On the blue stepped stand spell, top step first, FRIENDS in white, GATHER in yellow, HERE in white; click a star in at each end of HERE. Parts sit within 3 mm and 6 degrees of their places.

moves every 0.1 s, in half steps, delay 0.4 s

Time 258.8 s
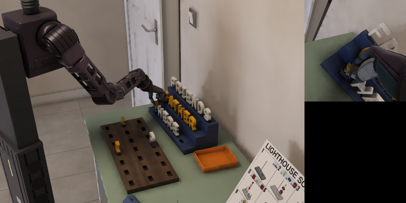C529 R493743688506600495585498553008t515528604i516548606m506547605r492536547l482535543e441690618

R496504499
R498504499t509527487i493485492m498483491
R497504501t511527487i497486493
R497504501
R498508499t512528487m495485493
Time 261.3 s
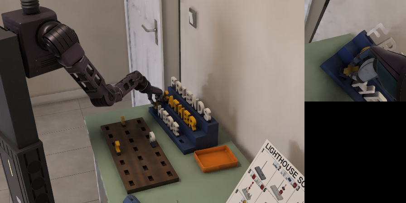C529 R493744689511599499586491551008t510527604i521546605m507550606r492536547l482535543e440692616

hold
R498500499499508497500
R497500501499516497500
R497498501499524497500
R497498501497530497500
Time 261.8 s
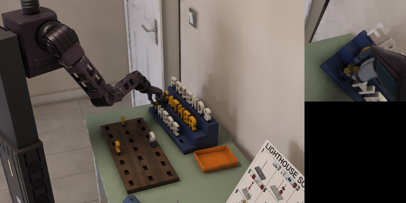C529 R493744689511599499586491551009t511527604i520547606m506550606r492536547l482535543e440692616

R497498501495532496500e496488532
R497498501495532496500e507484530
R499496502497528497500
R499498502499522497500e512484521
R500498500499512497500
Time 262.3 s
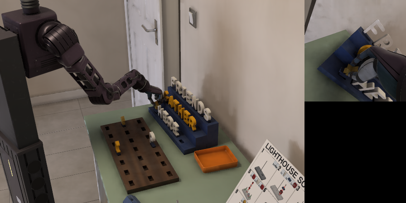C529 R493744688512599497591490540009t512527604i520547606m505549605r492536547l482535543e437691621

hold
hold
hold
hold
hold
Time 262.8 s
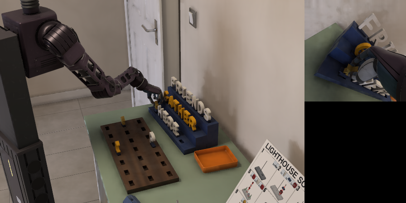C529 R493744689513599491598488516009t512527604i520547606m505549605r492536547l482535543e440687627

hold
hold
hold
Rt505519493i498489496
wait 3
Rt503519493i497488495
hold
hold
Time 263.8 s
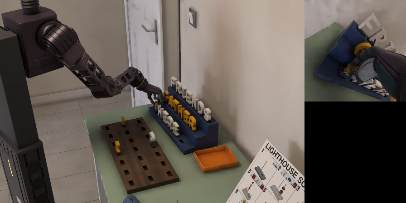C529 R493744688513599491598489516009t513527604i520547606m505549605r492536547l482535543e440687627

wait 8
Rt502519493
hold
hold
hold
hold
hold
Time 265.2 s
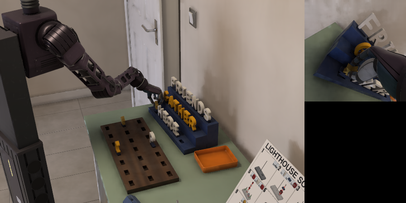C529 R493744688513599491598489516009t514527604i520547606m505548605r492536547l482535543e440687627

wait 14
R497500501499496502500
R497500501499490502500
R498500499501484503500
R496500499501480503500
R496498501501482503500
R498500499499486502500
R497500501500492500500
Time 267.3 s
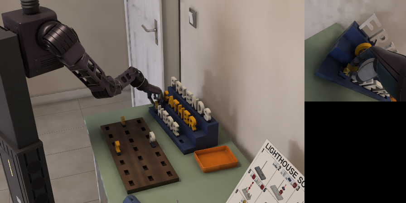C529 R493744689513599491597489520009t513527604i520547606m505549605r492536547l482535543e440688626

hold
hold
hold
hold
R500500500
